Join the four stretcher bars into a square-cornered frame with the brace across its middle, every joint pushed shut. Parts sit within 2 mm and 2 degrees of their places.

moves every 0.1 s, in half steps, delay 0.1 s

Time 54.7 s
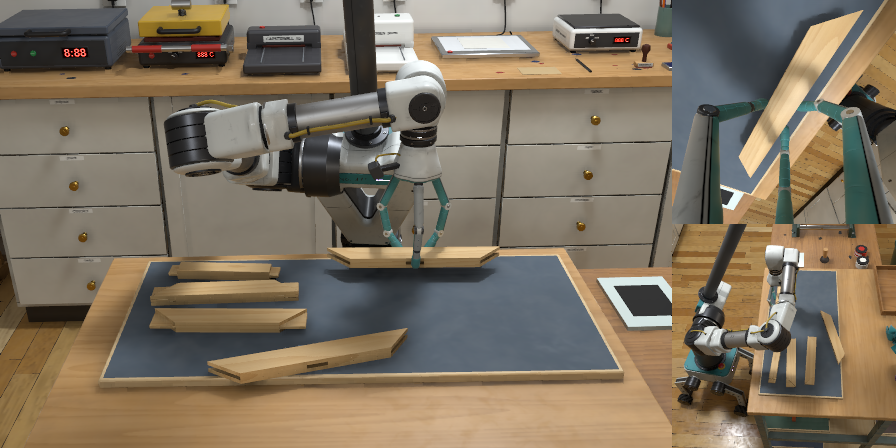C526 R535657548500600501500499600044t500467699i522515699m478515699e448601543

R502520502t500503500i499498500m501498500
Rt500499500i501500500m499500500
Ri501501500m499501500
Rt500498500i502501500m498501500
Rt500498500i503501500m497501500
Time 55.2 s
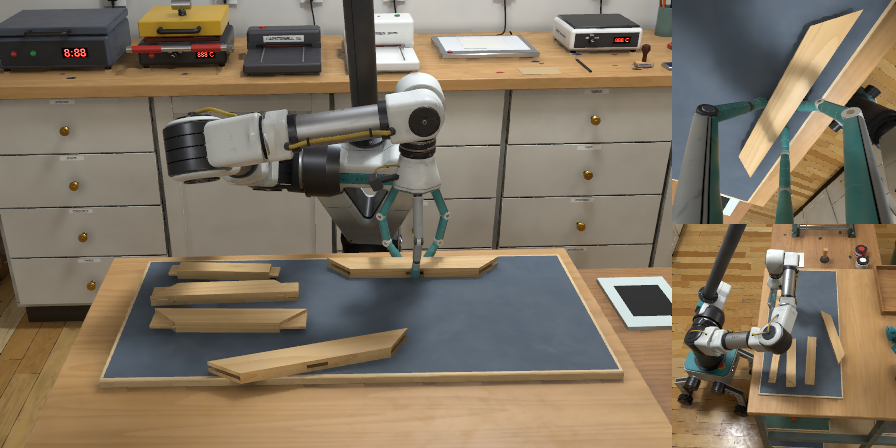C526 R535660548500600501499499600048t500465700i523516699m477516699e448604542

Rt500495500i507503500m493503500
Rt500493499i510504500m490504500
Rt500496499i509503500
Rt500499500
hold
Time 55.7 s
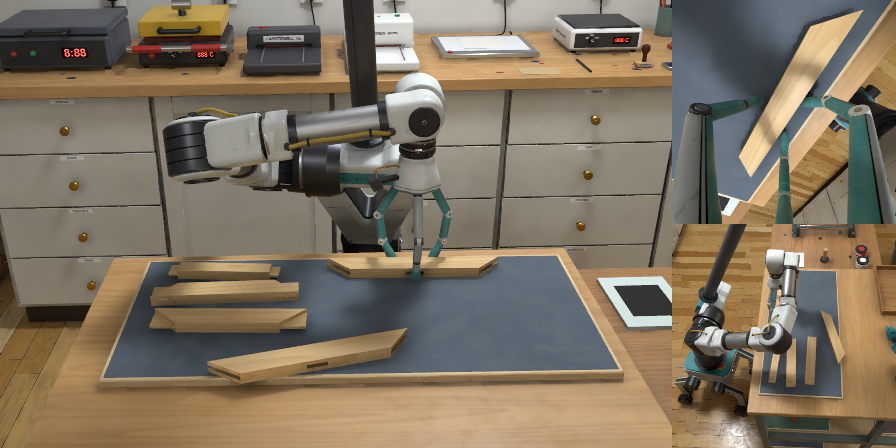C526 R535660548500600501500499600067t500458699i534520699m466520699e448604542

hold
R502476500
R498454500t500503500i498499501m502499501
R474434501t500505500i496498501m503497501
R442430502t500505500m504497500e442476528
R399442498500502500500i497498499
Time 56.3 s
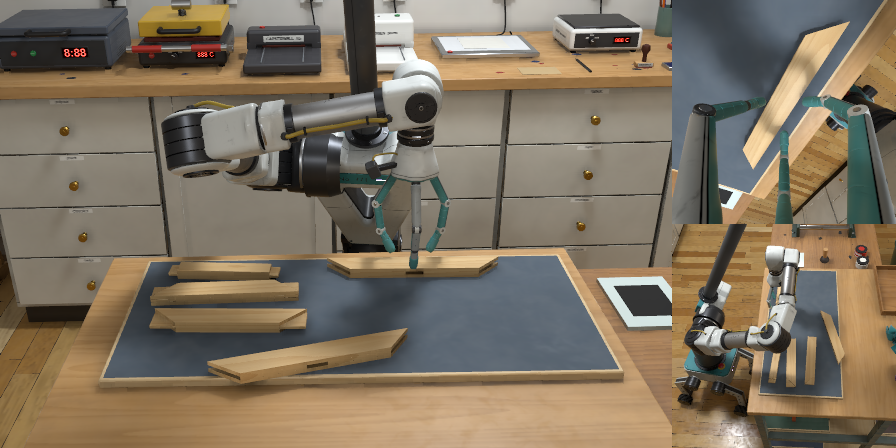C526 R531652548500600501499499600060t500464700i531518700m469518700e445600544

R369458497t500507499i491495498m509495498e369486557
R349474497500504500500t500502500i497498499m503499500
R341484497500504502500i501500500m499501500
R337492500500504502500i504502501m496502501e356520586
R337498498t500499500e357528594
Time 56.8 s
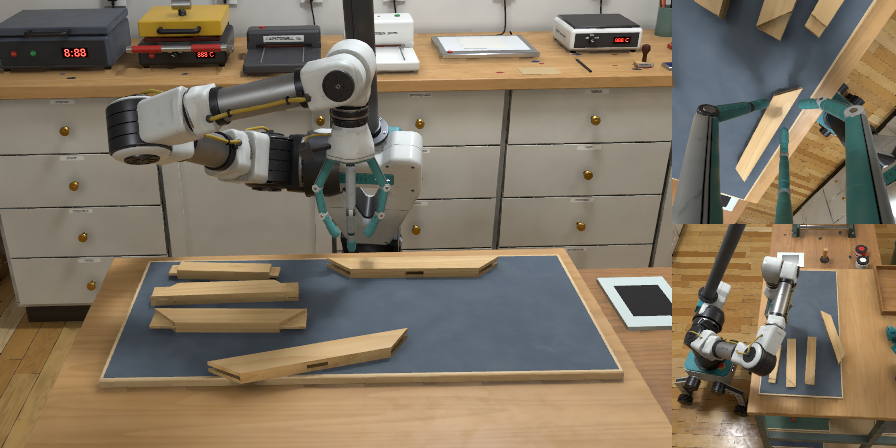C526 R505646547501600501502499600052t500467700i528516699m472516699e422600554

R335496500500504502500t500499500e363538600
R337498502e379554594
R337500500500504502500e388554603
R343504501500504502500e399544614
R367516499e421542598
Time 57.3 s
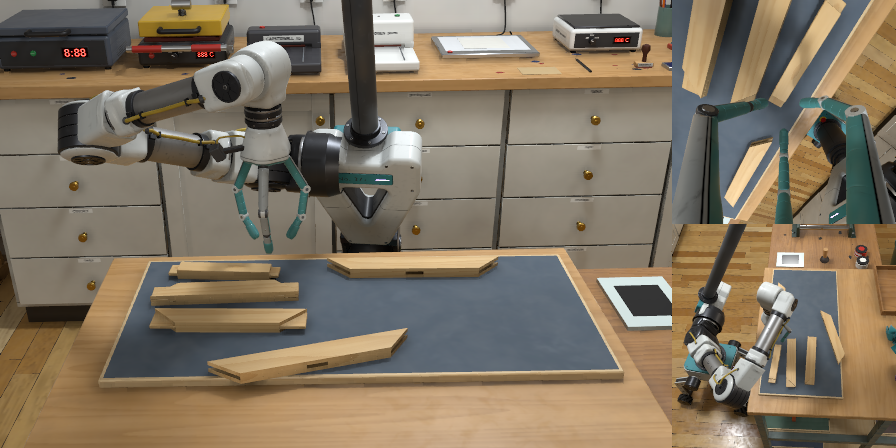C526 R470647547501600501504499600055t500466700i529517699m470517699e395607574

R397526498e441544574
R442522500e466534542
R472512501
hold
R500498500500502502500
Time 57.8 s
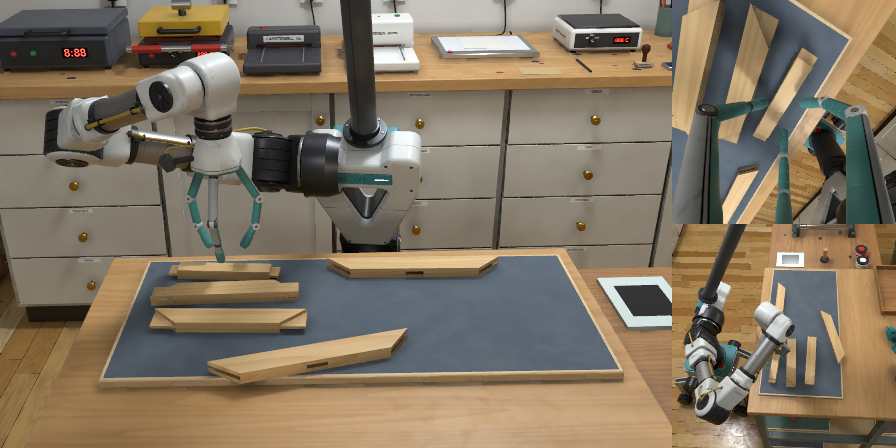C526 R453651546501600501505499600055t500466700i529517699m470517699e384614588

hold
hold
R504516500
R504534500
R502546500
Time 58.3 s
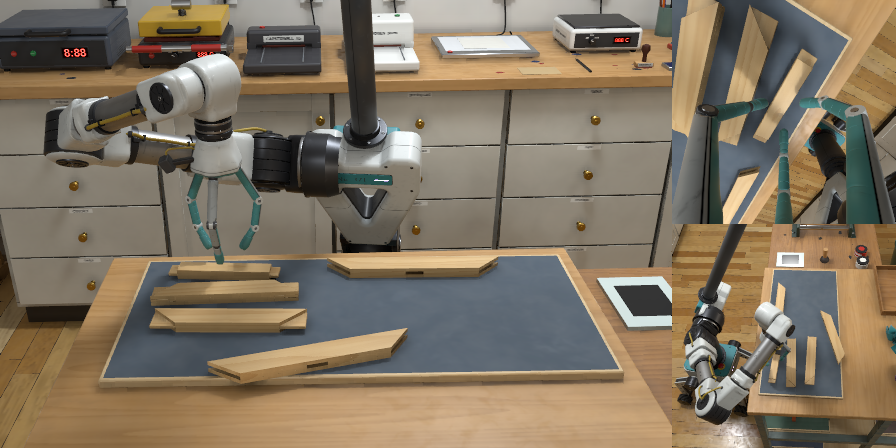C526 R453653546500600501506499600055t500466700i529517699m470517699e383615588

R502544500
R502534502
R502524502
hold
hold
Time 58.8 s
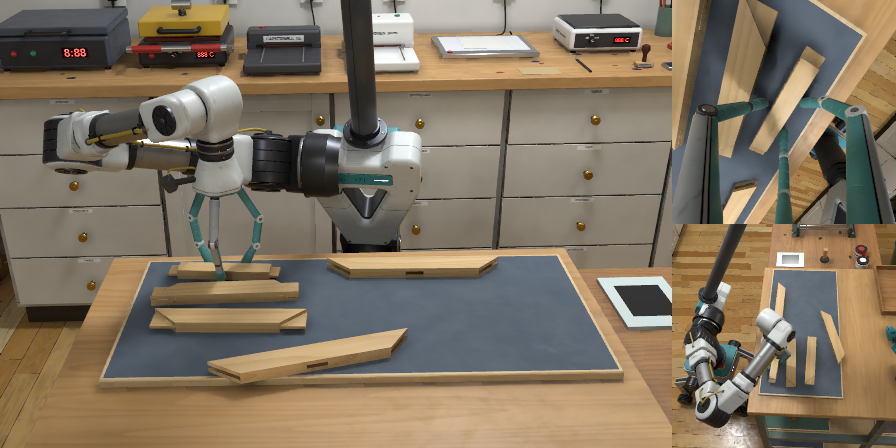C526 R453660546500600501506499600055t500466700i529517699m470517699e382618589

hold
Rt500503500i498499500m502499500
Rt500505500i496498500m504498500
Rt500505500m504498500
Rt500505500i496498500m504498500
Rt500505500i496497500m504498500
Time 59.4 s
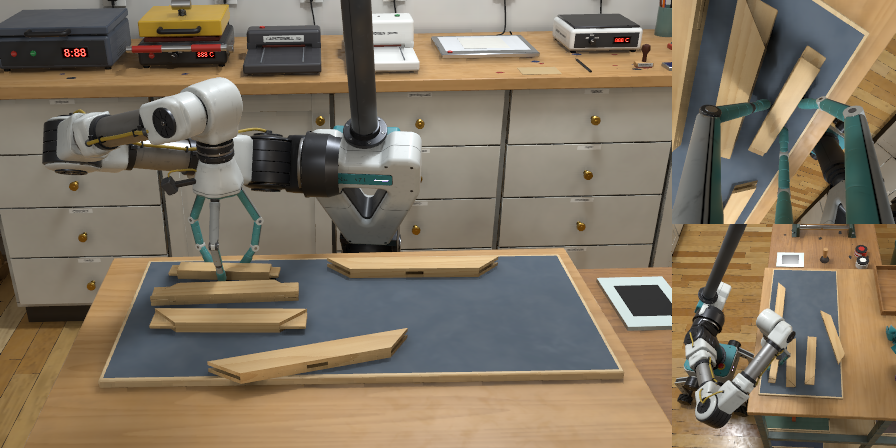C526 R453660546500600501506499600046t500471699i526515699m474515699e382619589

Ri496497500m504498500
R502498502t500502499i497498499
Rt500506498i493496498m506495498
R502496502t500507498i493495498m506495498
R502484504t500508498i494495498m506495498
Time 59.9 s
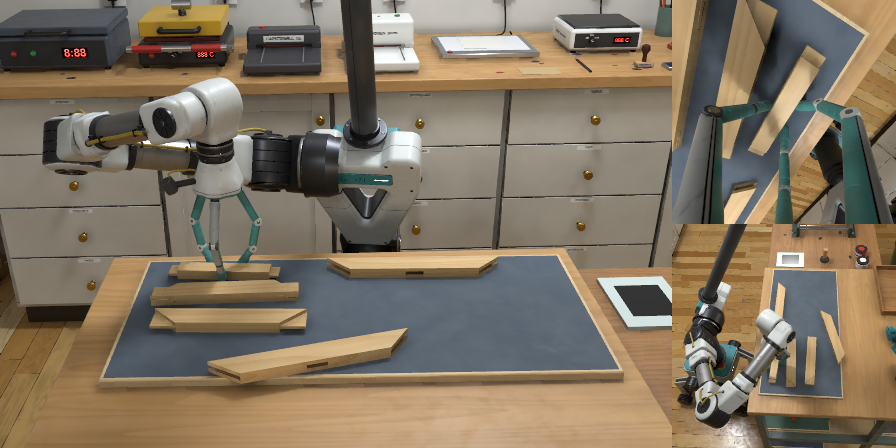C526 R453660546500600501506499600036t500474699i519513699m480513699e382619589

R502468504t500509498i497495499
R504450504t500508498i498494499m503495499e504482500
R504438502t500507499e508474499
R504450502
R504470502m502494499
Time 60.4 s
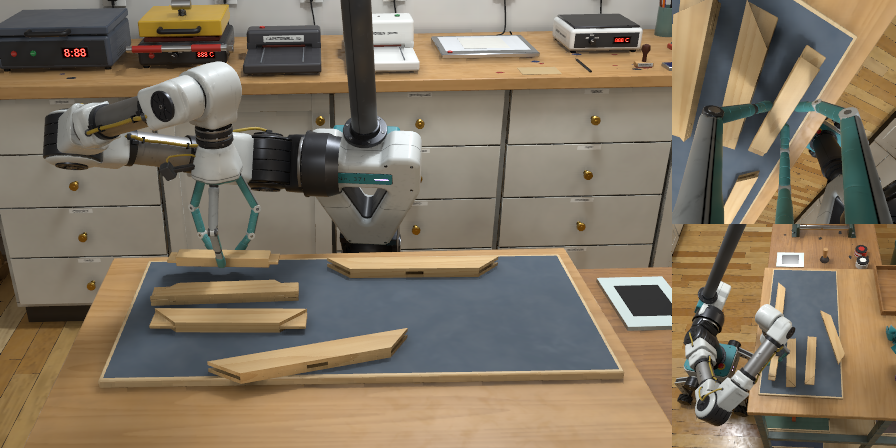C526 R453653546500600501506499600035t500474699i520512699m481513698e383616589

hold
R502494500
hold
Rt500508498i499494499m501494499
hold
R506494501500498500500
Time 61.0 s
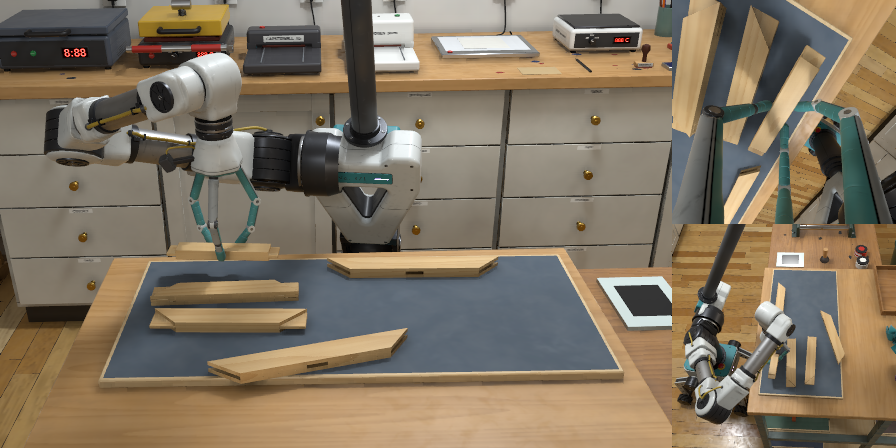C526 R453651546500600501506499600035t500473699i520512699m480512698e384614588

R525476493500486500500
R553460483500470500500
R587462469500450500500
R617476458500434500500e574464410
R632490453500424500500e584458411
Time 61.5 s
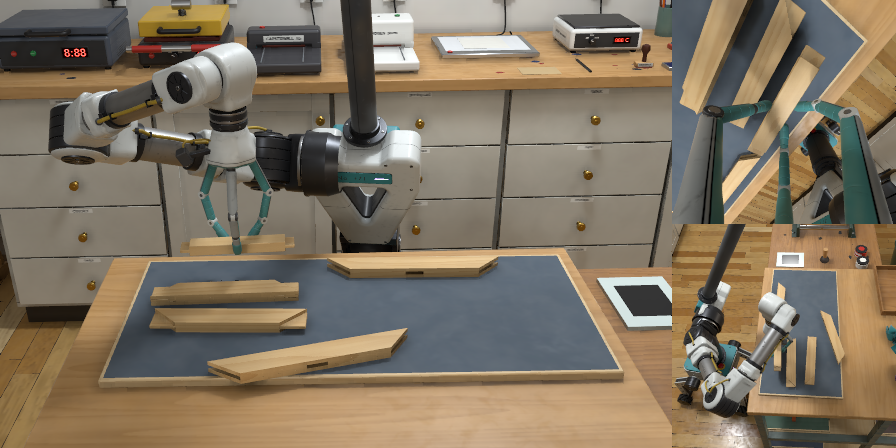C526 R462646543500600502487498599035t500473699i520512699m480512698e389610582

R636496453498420500500e588462415
R638498452498420498500e598472414
R638498450498420498500e602486412
R640500448500420498500e609484419
R640500448500418498500e612476433
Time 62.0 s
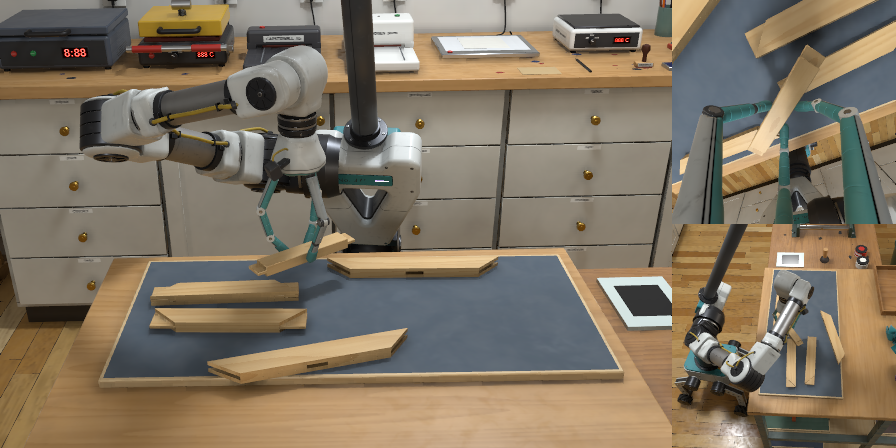C526 R490645532499600502436498577035t500473699i520512699m480512698e409602563

R640498450498418498500e615480439
R640504450498418498500e621496438
R638518448498420498500e622514436
R634530449498422498500e619522442
R615536459498434498500
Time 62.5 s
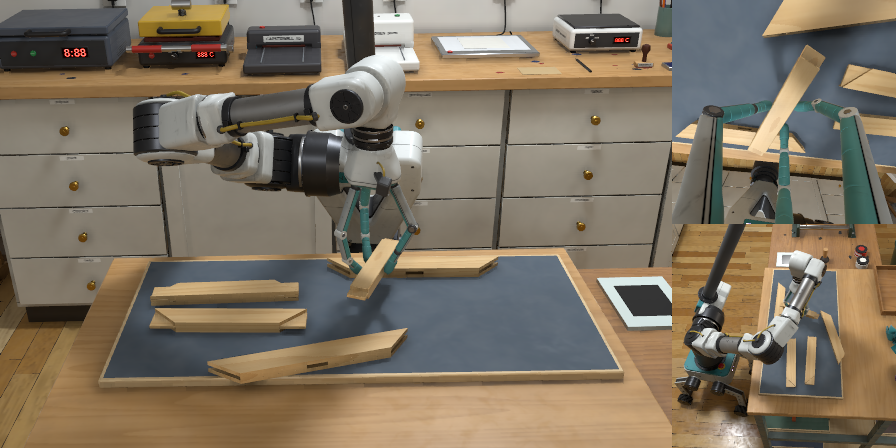C526 R518647521499600501404498530035t500473699i520512699m480512698e434599549

R587540469498448500500
R553546483498468500500
R525550491
R510546497500494498500
R502536502
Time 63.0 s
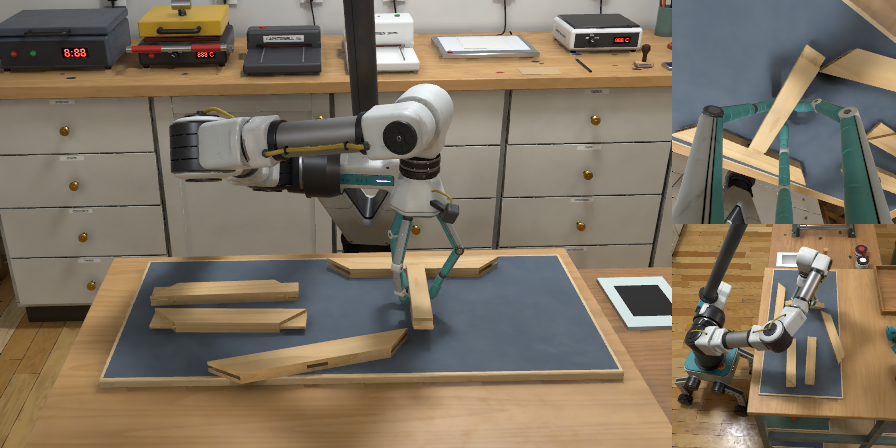C526 R532657516498600501400498501035t500473699i520512699m480512698e449605541

R502520504500500498500
R503508510
hold
hold
hold
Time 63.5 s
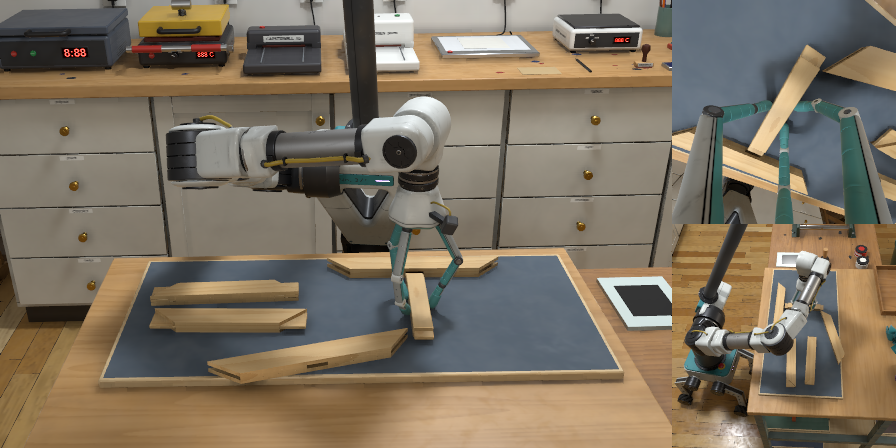C526 R532660516499600501400499500035t500473699i520512699m480512698e448606541

Rt500509497m500494499
hold
hold
R504498502
R507498505
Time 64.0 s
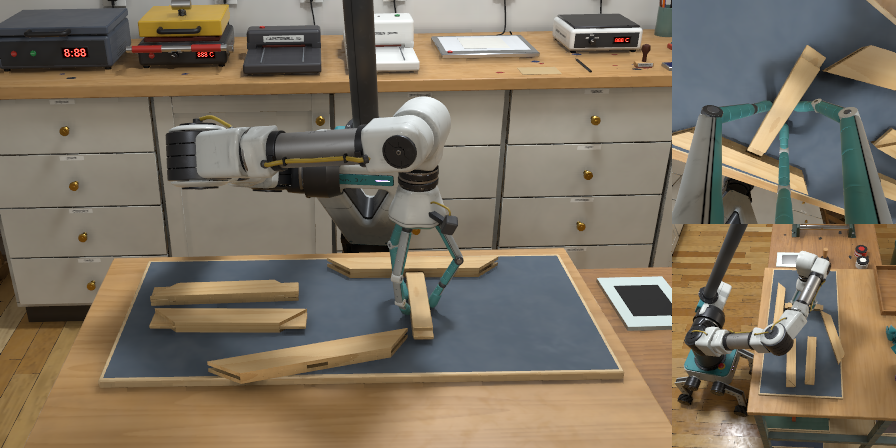C526 R532660517499600501400499501036t500473699i520512699m480512698e448606541

R505498514
R504498522
R503498526
R501498526
R502498524
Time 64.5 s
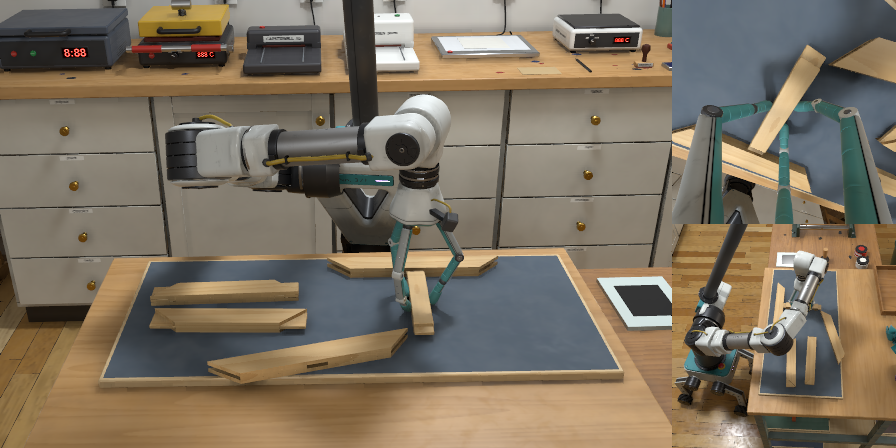C526 R533660520499600501400499501036t500473699i520512699m480512698e448606541

R502498520
R503498514t500508499i495496499m505497499
hold
hold
hold
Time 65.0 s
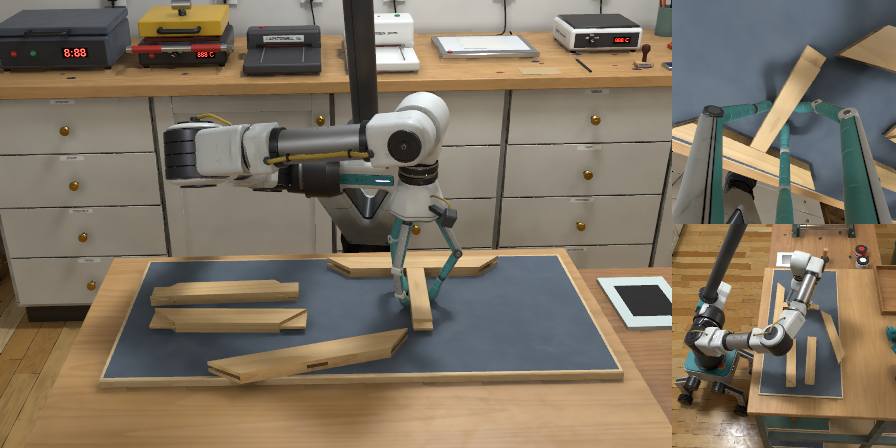C526 R533660522499600501400499501034t500474699i518513699m482513698e447606541

Rm503494498
hold
Rt500504499i498497499m501497499
Rt500501500i501500500m500500501
Rt500499500i501501500m499501500
Rt500498500i502501500m498501500
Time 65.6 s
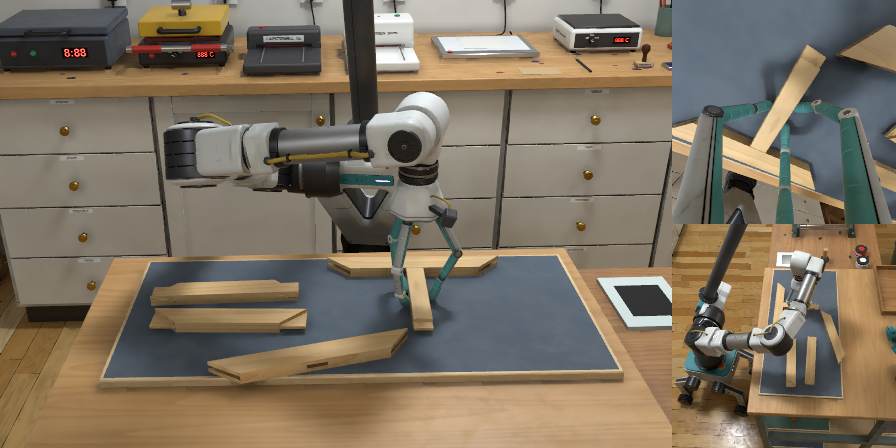C526 R533660522499600501400499501036t500473699i519513699m481514699e447606541

Rt500498500i502501500
Rt500497500i503501500m497501500
Rt500494500i508504501m492503501
Rt500495500i508503501m492503501
hold
Ri503500500m497501500
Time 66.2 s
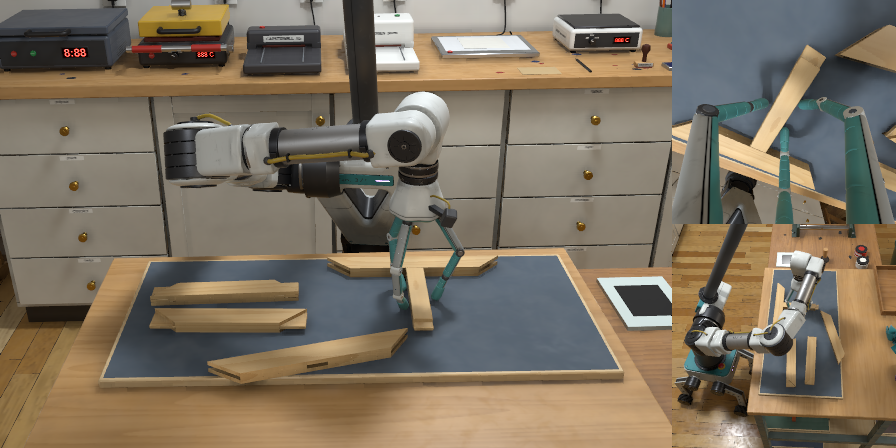C526 R533660522499600501400499501053t500466699i527517700m473517699e447606541

R502486502
R502466502
R495446492500490500500t500495500i505503500m495502500
R482432478500472500500t500489500i510505500m490505500e496464518
R464434457500446500500t500488500i511506500m489506500e486468519
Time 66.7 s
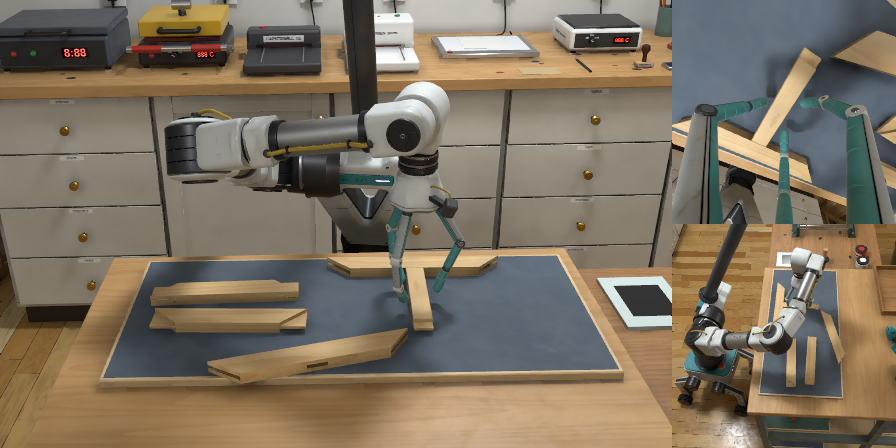C526 R532655522499600501400499498060t500463699i532518700m468518699e448604542

R446448437500422500500i507504500m493504500e478474518
R434470422500404500500e475492509
R427486413500396500500e472508503
R425494413498392500500e474510501
R421496413498392500500e472512503
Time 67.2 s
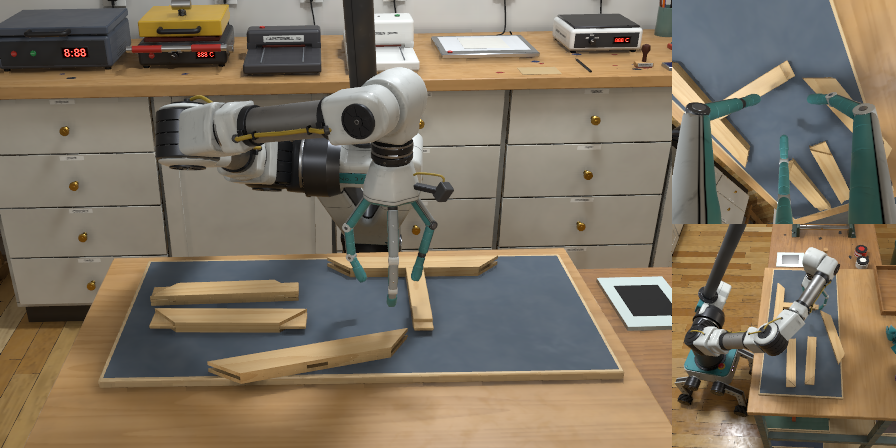C526 R518647506499600501422500437080t500453699i540523700m460523699e443600545

R419498413498392500500e478516498
R419500413498392500500e485522491
R421500415500390500500e488514499
R424500417498390500500e497510494
R432506424498400500500e501512494
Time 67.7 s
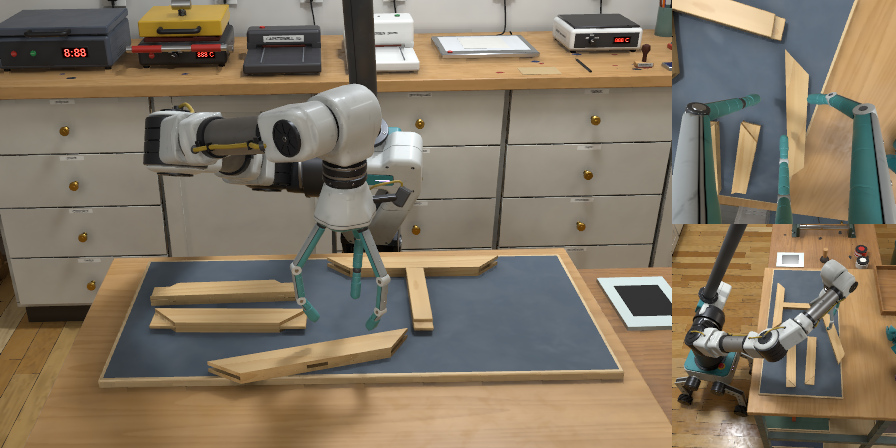C526 R501647488500600500488500401080t500453699i540523700m460523699e439602545

R446520437498420500500e501520490
R462528458498444502500
R480518478
hold
hold
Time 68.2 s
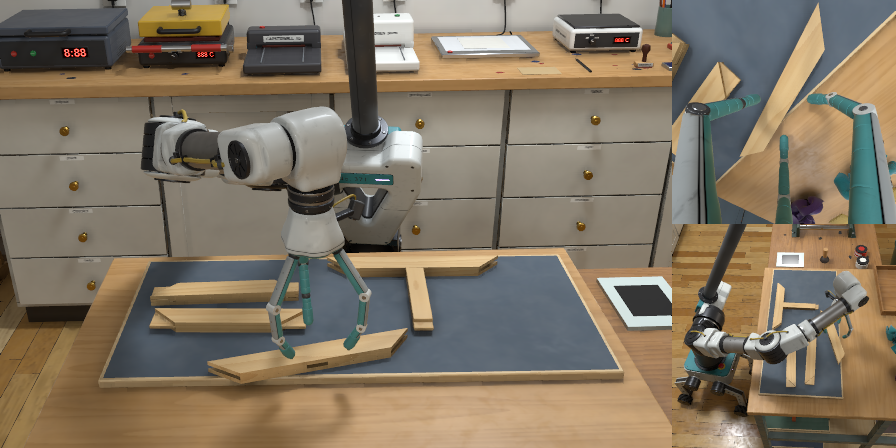C526 R493651479500600500526500404080t500453699i540523700m460523699e439604544

hold
hold
R504516502
R504534504
R504544504
R502542502
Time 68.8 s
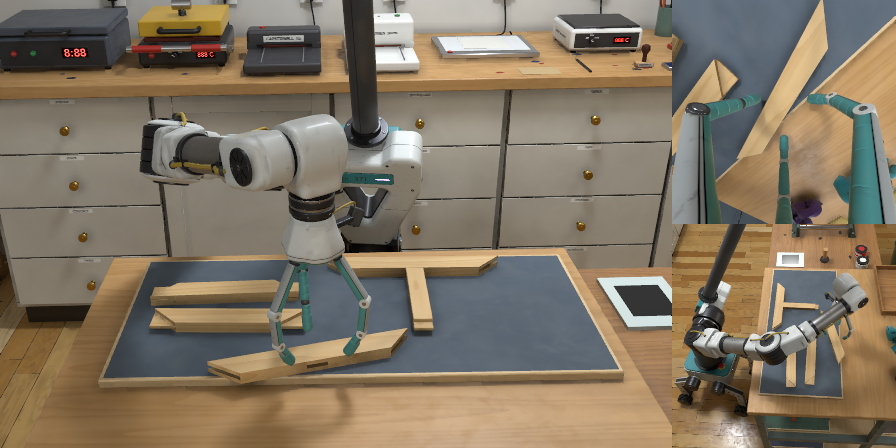C526 R493655479500600499527499404080t500453699i540523700m460523699e438605544

R502530504
R500522502
hold
hold
R502500502
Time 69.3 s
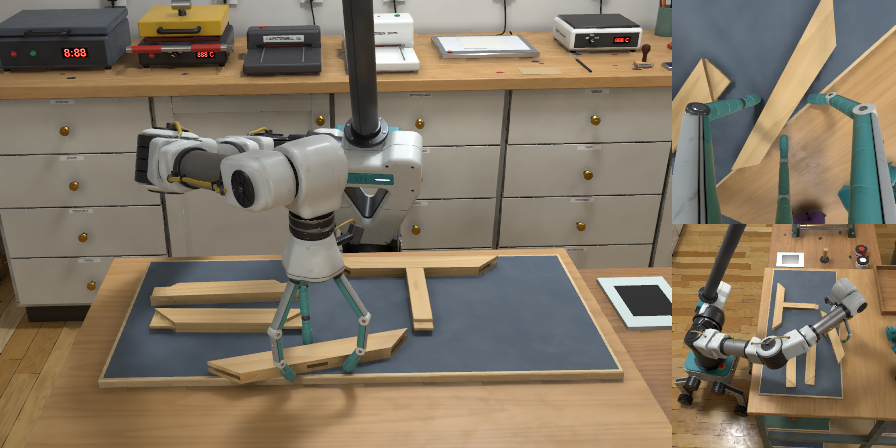C526 R493660479500600499527499404080t500453699i540523700m460523699e436609543

Rt500503500i498499500m502499500
Rt500508500i493496500m507496500
Rt500512500i490494500m510494500
Rt500512500i489494500m510494500
Rt500512500i489494500m510494500
Rt500498500i490494500m510494500
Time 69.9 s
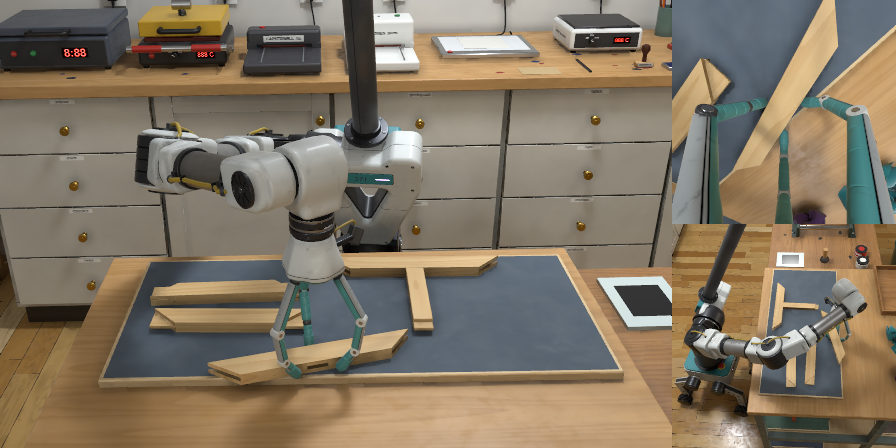C526 R493661479500600499527499404055t500466700i529517700m470517699e436609543

Rt500503499i497498499m503498499
Rt500509498i496495498m505495498
R502496504t500513497m501497498
R502484504t500513497i495493498m505493498
R502470504t500511498
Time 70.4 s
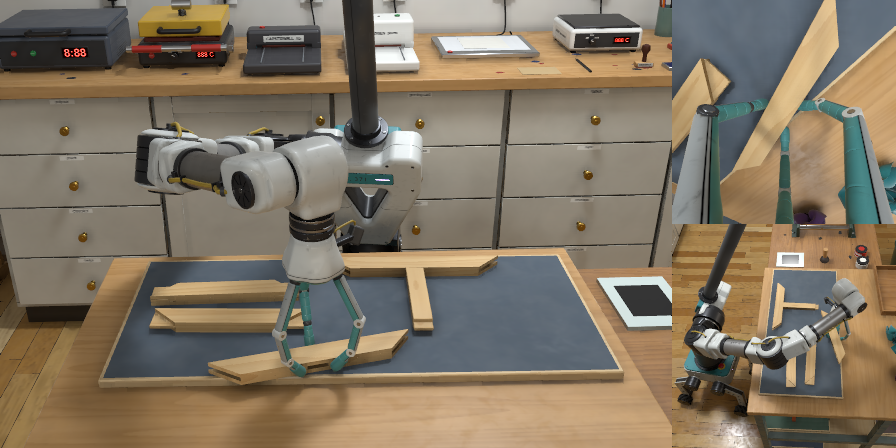C526 R493660479500600499527500404047t500468699i523516699m476516698e436609543

R504452504i496491498m504491499
R504442504
R504452502
R502470502
Ri498492499m502492499
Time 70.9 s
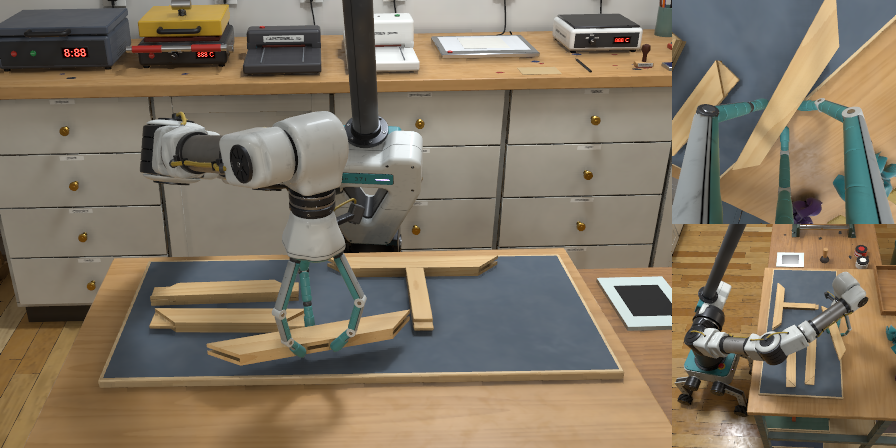C526 R494652479500600499527499404046t500467699i523515699m476515699e438605544

hold
hold
hold
R511476505500518500500
R519458506500540500500
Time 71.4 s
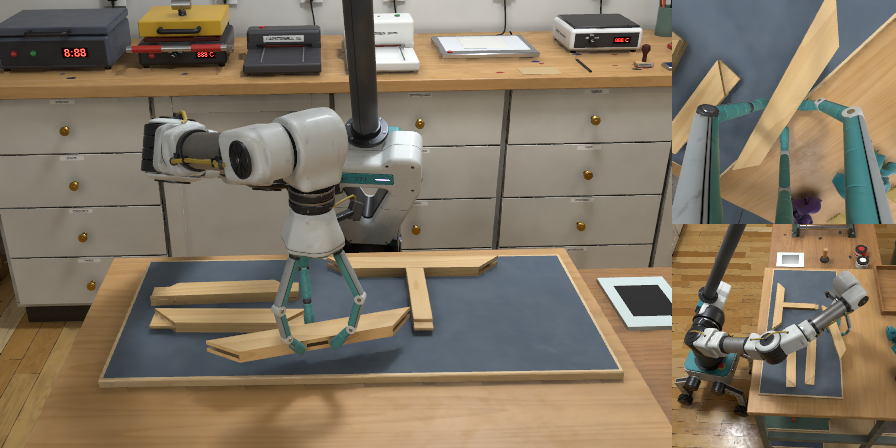C526 R494651479500600499525500403047t500467699i523515699m476515699e439604544

R529458509500568500500
R537474512500588500500
R541490512500600500500
R546494514500606500500e528488497
R548494513500608500500
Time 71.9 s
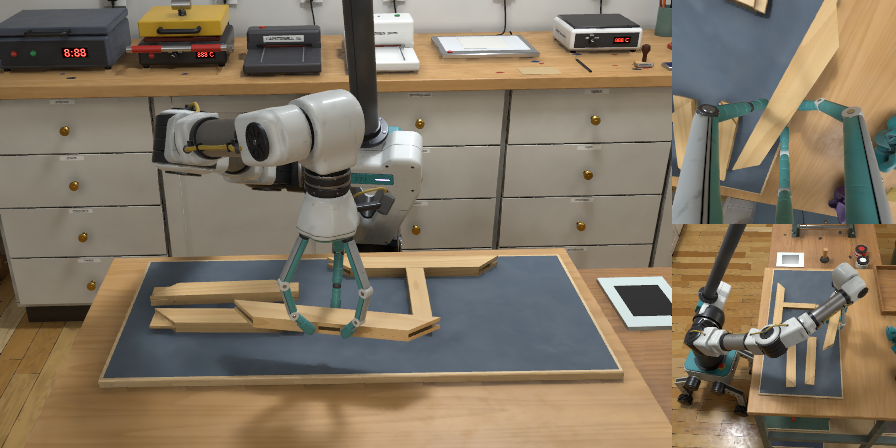C526 R501646481500600500467500406046t500467699i523515699m476515699e444601544

R547496511500610502500
R547496511500610500500
R548496513500610500500
R548498513498608500500
R547500511500608500500
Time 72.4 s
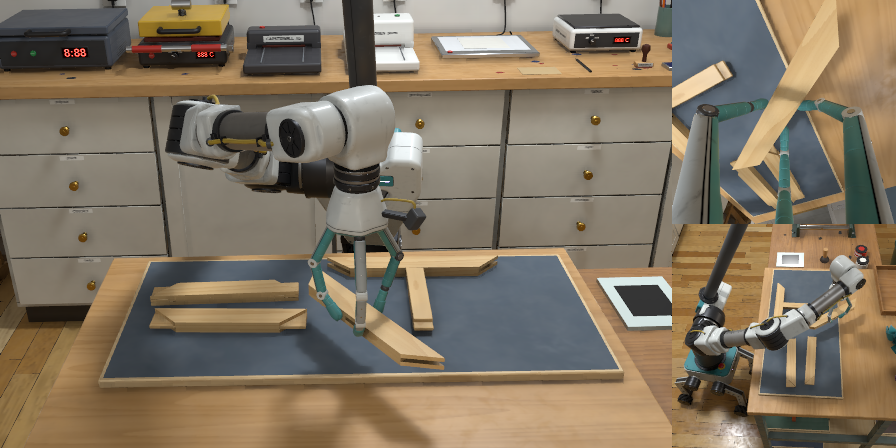C526 R509645483499600500414500449046t500467699i523515699m476515699e449598544

R545500512500608500500
R545498512500610500500
R546496514500610500500e532488503
R548496515500610500500
R548498515500610500500
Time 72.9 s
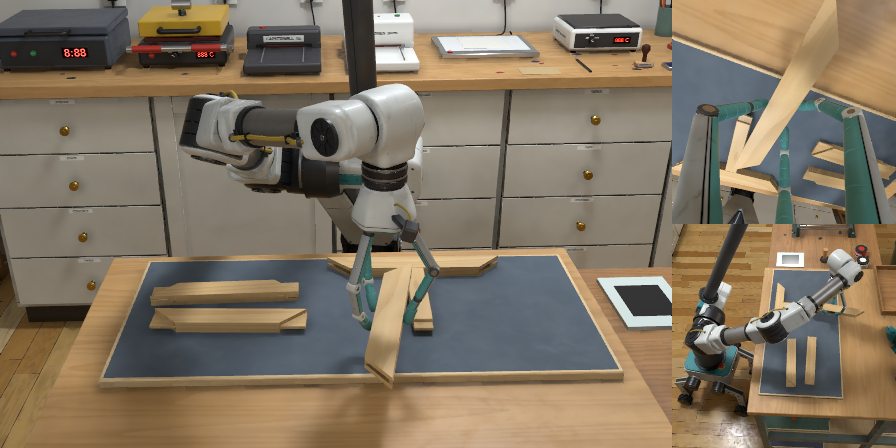C526 R519646484500600501403499524046t500467699i523515699m476515699e455596544

R548498513500610502500
R547498511500608502500
R547500511500608500500
R545510512498608500500
R543522512498606500500
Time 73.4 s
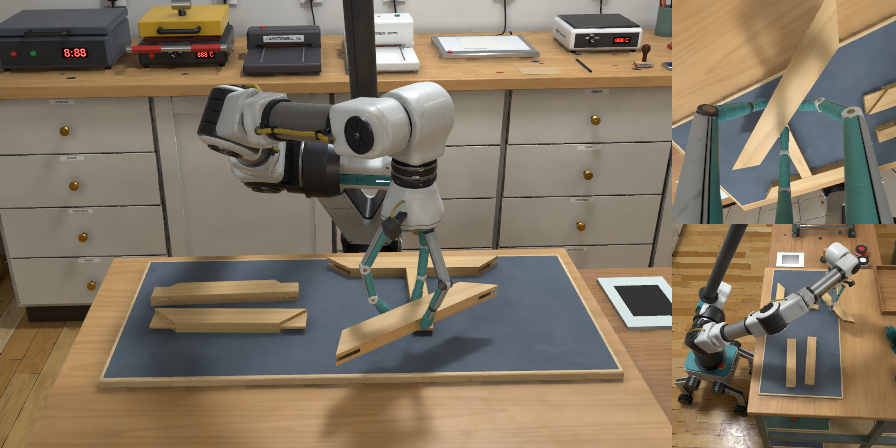C526 R528646486500600501447499585046t500467699i523515699m476515699e463594545

R537534512500590500500
R529540509500570500500
R517550508500544500500e501516490
R509554505e493516491
R504550504
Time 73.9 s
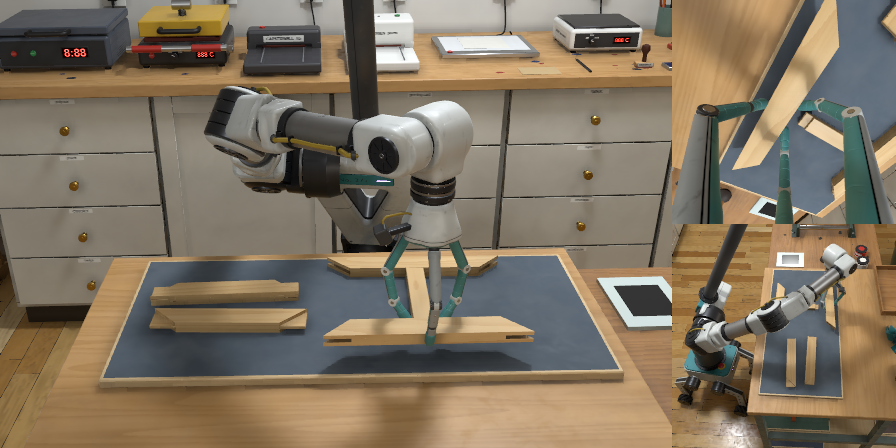C526 R534655488500600501499499600046t500467699i523515699m476515699e465594545

R502538504t500508498i499494499m501494499
R502524502t500503500i500498500m500498500
Rt500499500i501500500m499500500
Rt500499500i501501500m499501500
Rt500499500i502501500m498501500
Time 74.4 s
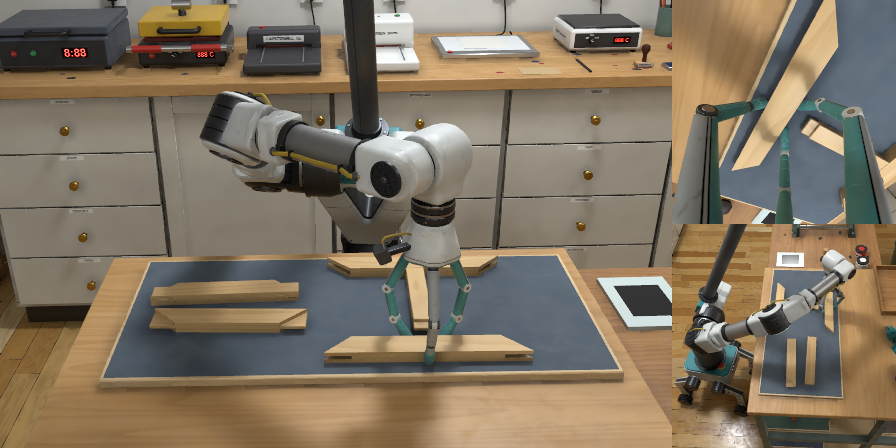C526 R534661488500600501499499600049t500465700i524516699m476516699e464596544

hold
R502498504
R503498514
R502498524
R501496534
R502496536
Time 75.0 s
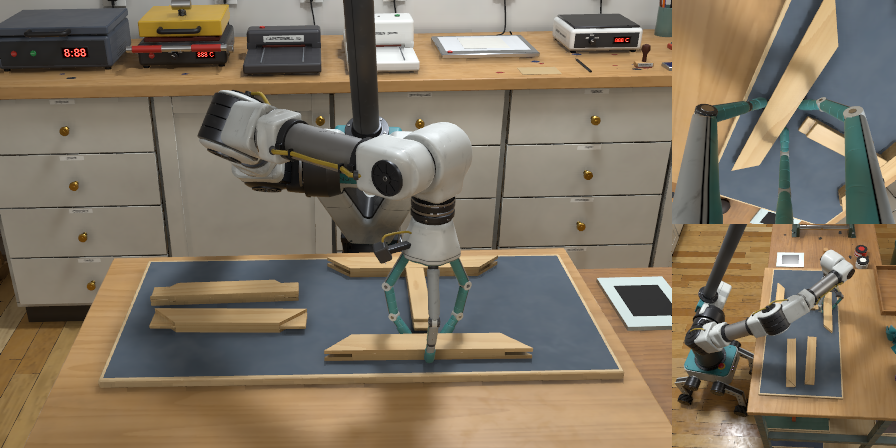C526 R534661491500600501499499600051t500464700i525516699m474516699e462595545

R501498526
hold
hold
R502498504
hold
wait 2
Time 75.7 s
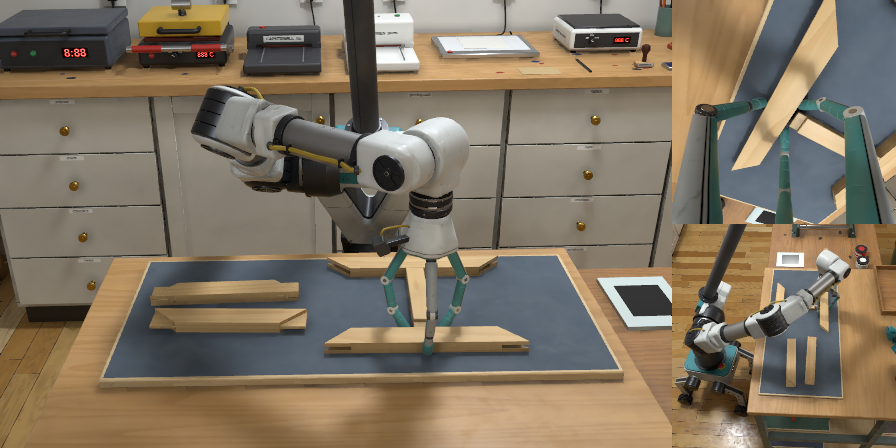C526 R534660494500600501499499600052t500464700i525516699m474516699e460594545

Rt500498499i502501500m498501500
R502498504
R503498510
R504498516t500501500i503501500m497501500
R504498522t500502500i503501500
R502498524t500502500
R502496524
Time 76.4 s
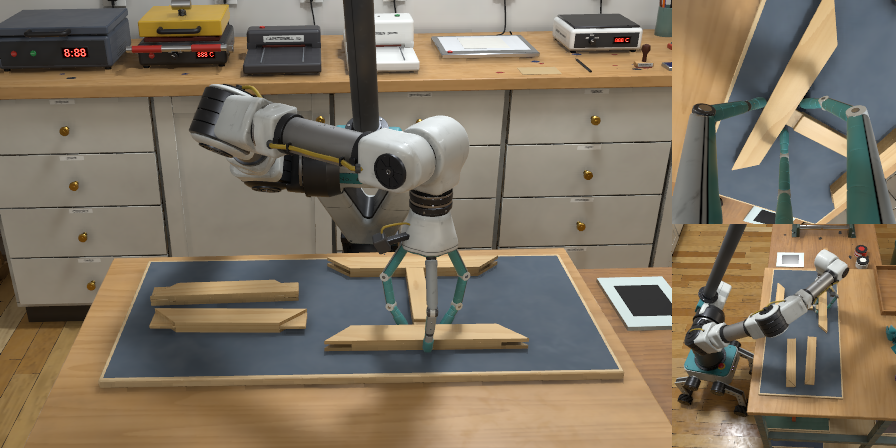C526 R535661496500600501499499600058t500463699i529518699m470518699e460593546

R500496522t500501501i500499501m501499501
R502496520t500502500i497497500m503498500
R502498516t500507499i491494498m509494498
Rt500509498i489493497m511493497
Rt500501501i503502501m497501501
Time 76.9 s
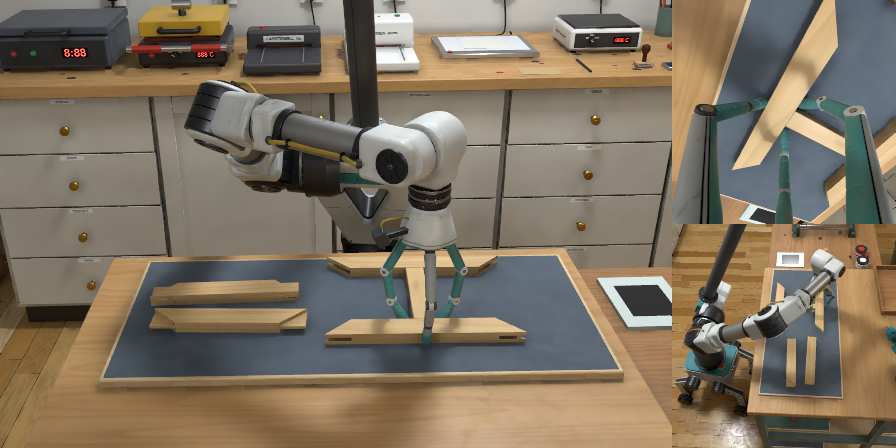C526 R535660500500600501499499600049t500465699i525515698m475515698e458592547

Rt500501501i507503502m493502502
Ri508503502m491503502
Ri503501500m497501500
Ri500499500
Rt500502500m502499500
Rt500499500i502501500m498501500
Rt500494500i505503500m495503500
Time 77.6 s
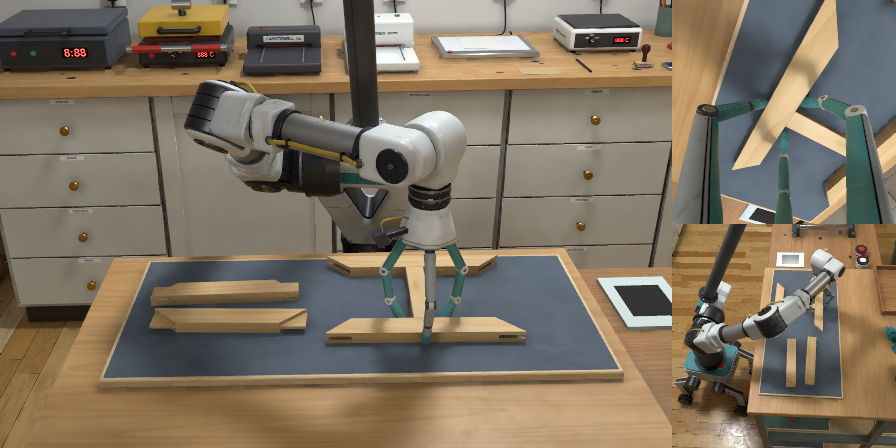C526 R534660500500600501499499600056t500465700i530517700m470517700e458592547

Rt500493500
hold
Rt500499500
hold
R502494502
R502476502
R498454502t500498500i502502500m498502500
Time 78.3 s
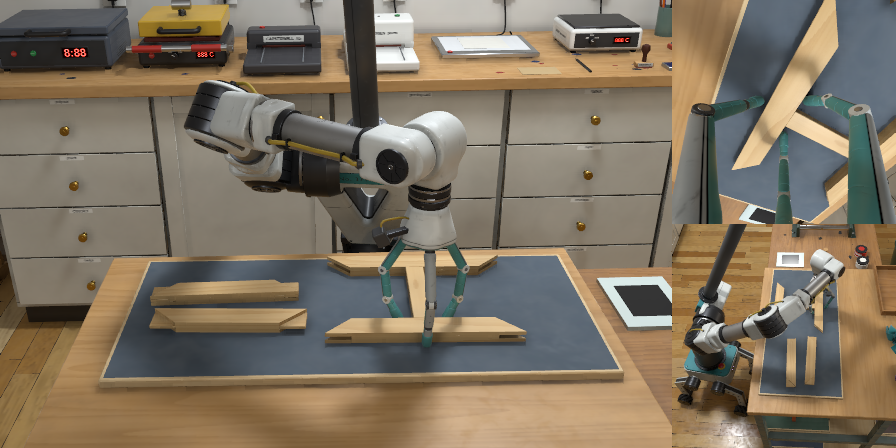C526 R534660500500600501499499600068t500459700i535520700m465520700e458592547

R479436510t500494500i506504500m494504500
R452430521
R417440532500498500500e425474531
R392456543e397478540
R374476550
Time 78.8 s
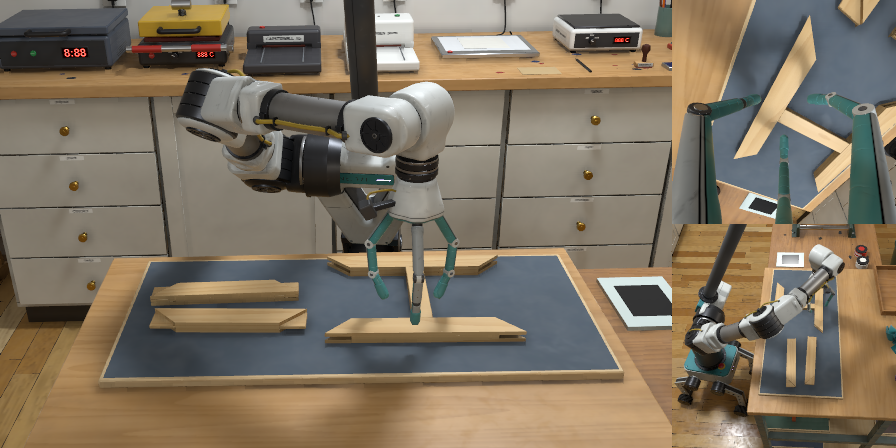C526 R528650502500600501499499600080t500453700i540523700m460524700e452588551

R367490555
R365498555502498502500
R363500558
R365502553502496502500e377522562
R364500551e384524568
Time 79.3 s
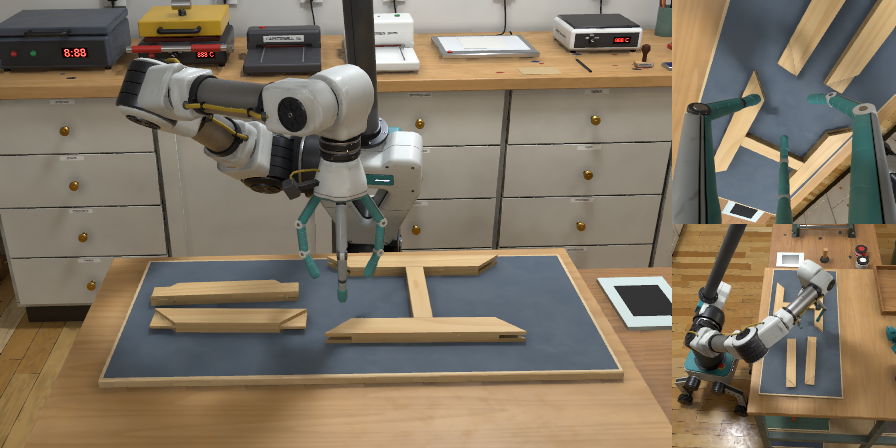C526 R501647513501600501498499600081t500453700i541523700m459524700e426587561

R362498550e390530571
R362494550500498502500e393536577
R364494549e399542578
R370496551500498502500e407552571
R392510545e419564554
